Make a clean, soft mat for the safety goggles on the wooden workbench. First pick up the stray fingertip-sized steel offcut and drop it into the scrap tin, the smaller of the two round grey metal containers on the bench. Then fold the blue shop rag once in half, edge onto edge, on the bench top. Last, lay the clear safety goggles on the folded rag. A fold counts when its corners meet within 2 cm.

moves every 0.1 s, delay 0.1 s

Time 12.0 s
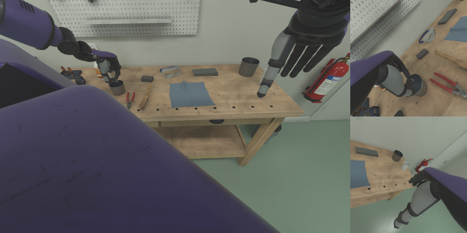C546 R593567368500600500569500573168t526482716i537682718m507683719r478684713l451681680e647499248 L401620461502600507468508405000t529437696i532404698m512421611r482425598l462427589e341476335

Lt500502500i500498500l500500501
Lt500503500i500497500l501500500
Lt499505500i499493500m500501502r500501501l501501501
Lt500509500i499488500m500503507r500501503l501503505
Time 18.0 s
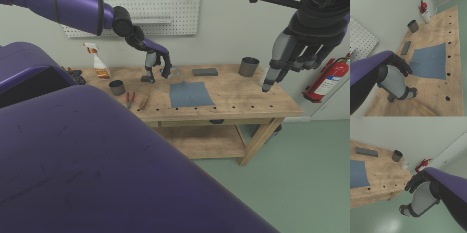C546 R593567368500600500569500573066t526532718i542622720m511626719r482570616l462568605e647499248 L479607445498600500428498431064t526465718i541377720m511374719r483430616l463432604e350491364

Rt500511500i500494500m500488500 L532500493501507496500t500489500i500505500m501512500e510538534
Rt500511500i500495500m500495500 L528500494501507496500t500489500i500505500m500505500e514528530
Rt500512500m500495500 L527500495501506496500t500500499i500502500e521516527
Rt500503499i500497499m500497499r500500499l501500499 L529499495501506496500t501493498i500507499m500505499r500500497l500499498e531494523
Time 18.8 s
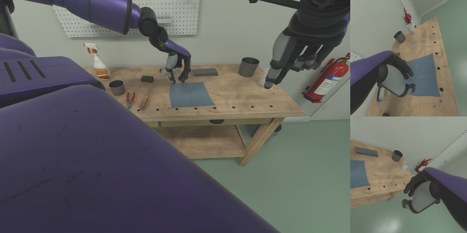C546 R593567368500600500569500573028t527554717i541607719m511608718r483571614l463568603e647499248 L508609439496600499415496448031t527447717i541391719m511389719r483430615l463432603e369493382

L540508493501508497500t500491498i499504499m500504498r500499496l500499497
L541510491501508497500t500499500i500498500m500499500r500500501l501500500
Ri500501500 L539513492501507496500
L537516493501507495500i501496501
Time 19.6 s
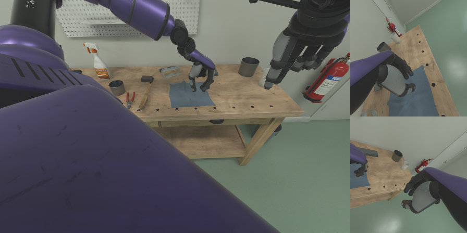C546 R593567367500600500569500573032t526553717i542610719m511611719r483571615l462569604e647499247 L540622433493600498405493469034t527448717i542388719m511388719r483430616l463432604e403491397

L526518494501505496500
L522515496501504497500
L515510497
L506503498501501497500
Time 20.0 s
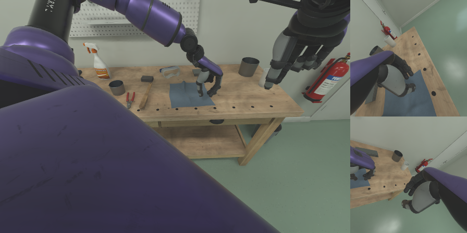C546 R593567367500600500569500573032t526553717i542610719m511611719r483571615l462569604e647499247 L551630431493600498403493476034t527448717i542388719m511388719r483430616l463432604e416494402

hold
hold
L499499499501499498500
hold
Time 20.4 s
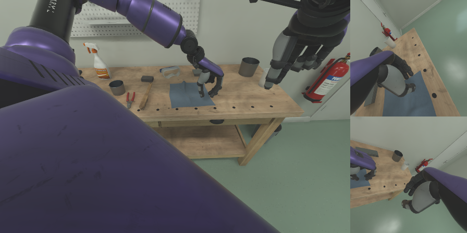C546 R593567367500600500569500573032t526553717i542610719m511611719r483571615l462569604e647499247 L552630431495600499403495477034t527448717i542388719m511388719r483430616l463432604e417495403

hold
hold
hold
L500499499
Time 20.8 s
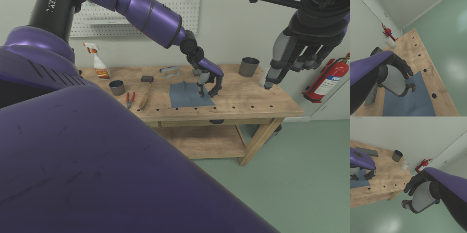C546 R593567367500600500569500573032t526553717i542610719m511611719r483571615l462569604e647499248 L552630431496600499403496476034t527448717i542388719m511388719r483430616l463432604e416494402

R498498498
L499499499
hold
hold
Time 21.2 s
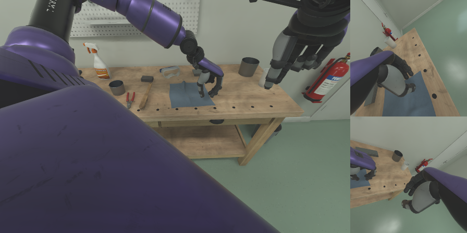C546 R593567367500600500569500573032t526553717i542610719m511611719r483571615l462569604e647499248 L552630431496600499403496476034t527448717i542388719m511388719r483430616l463432604e417494402

hold
L497507499
L496515499
L495520498
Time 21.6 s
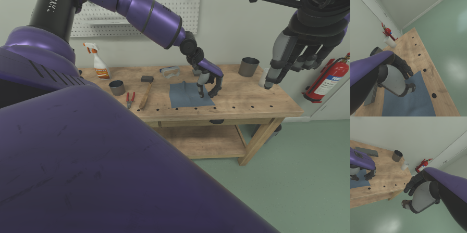C546 R593567367500600500569500573032t526553717i542610719m511611719r483571615l462569604e647499248 L552632431496600499403496476034t527448717i542388719m511388719r483430616l463432604e417495403

L496518499
R499499498 L497513498
L498508498
L502505497500499500500
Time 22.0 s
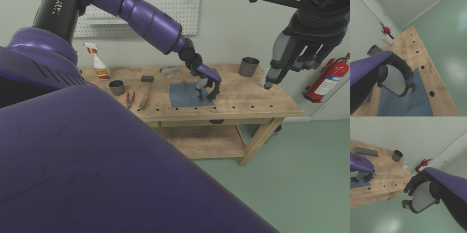C546 R593567367500600500569500573032t526553717i542610719m511611719r483571615l462569604e647499248 L551639431496600499403496476033t527448717i541389719m511388719r483430616l463432604e419497404

L507505495500498501500
L513504493500497501500e534500503
L517504491500496501500i501494502e534506505
L519504491501495501500m501496501e531513508
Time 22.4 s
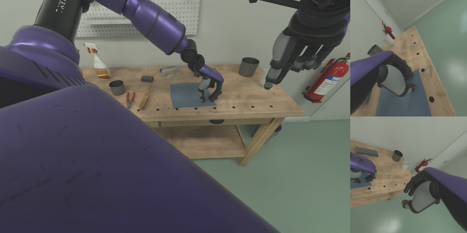C546 R593567367500600500569500573032t526553717i542610719m511611719r483571615l462569604e647499248 L556639430497600498404497473030t527448717i541392718m511390718r483430616l463432604e424494403

L519504492501495501500i501493502e528517509
L520504492501496501500i501492502e526520510
L520504492500496500500m500497501e525522510
L520504493500496500500i501491503m500497502e529516507
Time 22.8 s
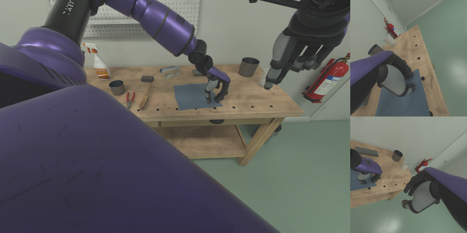C546 R593567367500600500569500573032t526553717i542610719m511611719r483571615l462569604e647499248 L565639427496600498406496466032t527448717i541391718m512388719r483430616l463432604e431497405

L519505494500496500500i502491503e533511504
L520505494501495500500e535510503
L520505494501495500500i502492502m500499501e531516505
L520506494500496500500i501492502e528522507
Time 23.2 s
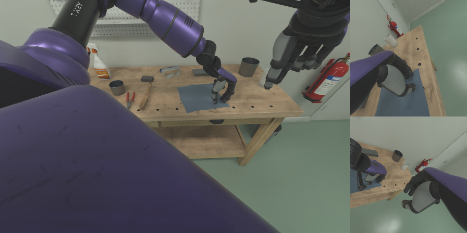C546 R593567367500600500569500573032t526553717i542610719m511611719r483571615l462569604e647499248 L574639425496600498409496459034t527448717i542389720m511387720r483430616l463432604e438498406

L519506495500496500500e528520506
L520506495500496500500
L520506496500496500500
L517506496500496500500i502492501m499499500
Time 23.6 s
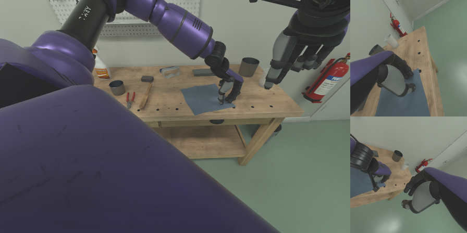C546 R593567367500600500569500573032t526553717i542610719m511611719r483571615l462569604e647499248 L584639424497600498412496453034t527448717i541389720m511388720r483430616l463432604e446502407

L513506497501497500500
L506505497
Li501492502
L498505498500500501500
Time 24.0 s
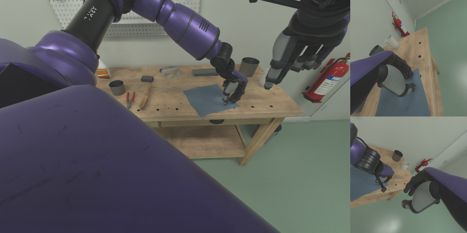C546 R593567367500600500569500573032t526553717i542610719m511611719r483571615l462569604e647499248 L588639423497600498414497450034t527448717i542387719m510387719r483430616l463432604e452502406

Lm501500500
hold
R499501501 L498504499t500501500i500496501
R499509508500501500500 L498495499t500497500i500501500m500502499r500500499l500500499
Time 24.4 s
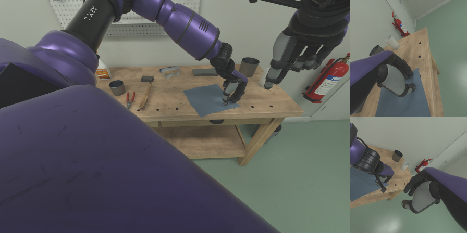C546 R593567367500600500569500573032t526553717i542610719m511611719r483571615l462569604e647499248 L588639423497600498414497450035t527448717i542387719m511387720r483430616l463432604e452502406

R500519516500502500500 L498485500t500499500i500502500m500502500r499500500l500500501
R500527523500503500500 L497476507500501501500t500496499i499504499m500503499r500500498l500500499
R500531527500504500500 L494473515500503501500t500501500i500501500m500499500r500500501l501500500
R499534528501504500500 L491479526499505500500i500501500m500499500e493514507
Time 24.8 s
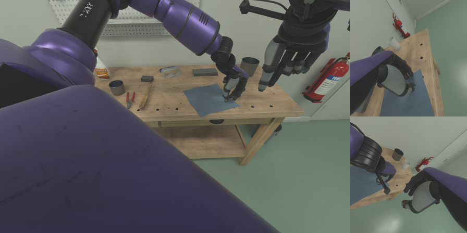C546 R593576375500600499571501570032t526553717i542610719m511611719r483571615l462569604e644503253 L587632425497600499413496451030t527445717i541389719m511390719r483430615l462432604e450499405

R499535529501504500500 L489486537499506500500r500500501e491525511
R500535530502504500500 L487492542499506500500e492532513
R500534529502504500500 L487493542500506500500m500501500
R501533527503504499500e486538523 L487496539500506499500
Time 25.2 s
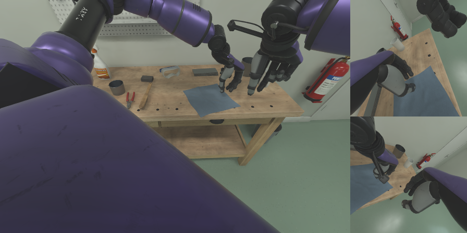C546 R593591388498600496575504566032t526553717i542611719m511611719r483571615l462569604e636511263 L583627441495600498409495460032t527447717i541389719m511388719r483430616l463432604e442503407

R500532527503504499500e486547523 L488498537500506499500
R500534526503504499500e484542521 L488504536501506499500
R501533526503503499500 L490506535501505499500
R500530523503503500500 L489507533501505499500e519521505
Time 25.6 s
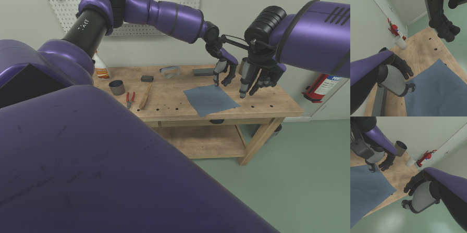C546 R593605400498600496579504561032t526553717i542611719m511611719r483571615l462569604e629525272 L579627457495600498405495470032t527447717i541389719m511389719r483430616l463432604e437514411

R500528522503503500500 L490506531501505499500e525509501
R501528521503503499500e479538516 L492506527502503499500e527506500
R500528520503503499500e479542515 L493505521502502499500e527506500
R499528519503503499500e477535514 L496502511
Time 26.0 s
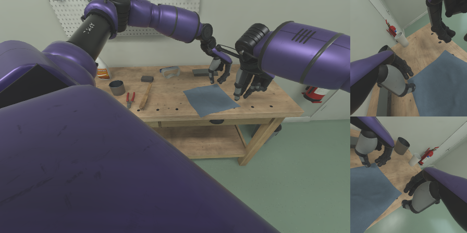C546 R594618410496600495581506558032t526553717i542611719m511611719r483571615l462569604e620536279 L576631471496600498403495477032t527447717i541389719m511389719r483430616l463432604e440518412

R500525518503503498500
R500521515504503498500 L498497498
R500516511504502499500
R500510506
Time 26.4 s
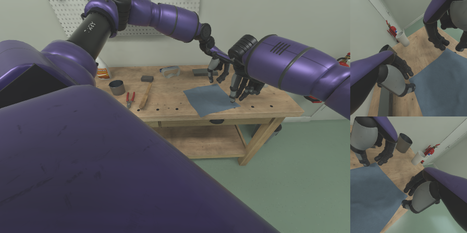C546 R594628418496600496584506555032t526553717i542611719m511611719r483571615l462569604e610545285 L575631473497600499403496477032t527447717i541389719m511389719r483430616l463432604e442517412

hold
hold
hold
hold
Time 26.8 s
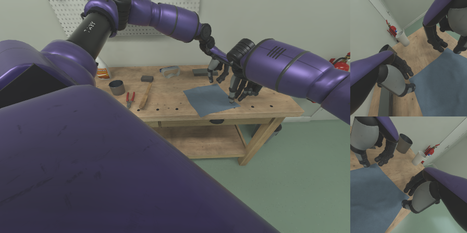C546 R594630419497600498584504555032t526553717i542611719m511611719r483571615l462569604e609546285 L575631473496600499403496477032t527447717i541389719m511389719r483430616l463432604e442517412

hold
R500500499
L499498499
hold
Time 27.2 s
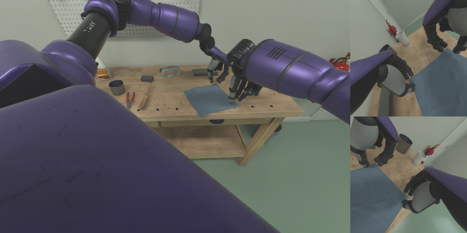C546 R594630419497600498584504555032t526553717i542611719m511611719r483571615l462569604e610546285 L575631473496600499403496477032t527447717i541389719m511389719r483430616l463432604e442517412

hold
hold
R499507498 L499507499e521513502
R498515498500501500500 L499515498500501500500e525512501
R498519498 L499519499e526513501
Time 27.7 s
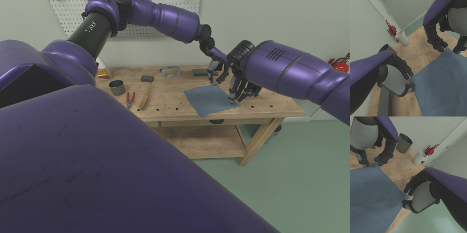C546 R594633419497600498584504554032t526553717i542611719m511611719r483571615l462569604e610547285 L575633473496600499403496478032t527447717i541389719m511389719r483430616l463432604e443517412

R498517499 L499516499e524513501
R498511498 L499509499e522513501
R498506497 L498505498e520512501
L498505498
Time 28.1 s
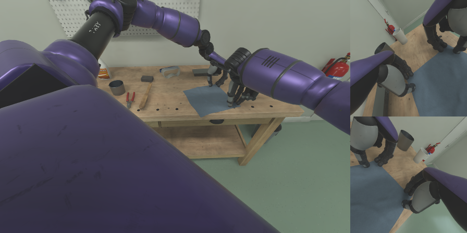C546 R594638420497600499584503554032t526553717i542610719m511611719r483571615l462569604e609551285 L575639473497600498402496478031t527447717i541390719m511390719r483430616l463432604e446517411

hold
R499505498i500501501 Li501498501m500499501
hold
Rt500503501i500498501m500497501 Lt500497501i500502501m500503501
Rt500504500i500496500m500496500 Lt500496500i500504500m500505500
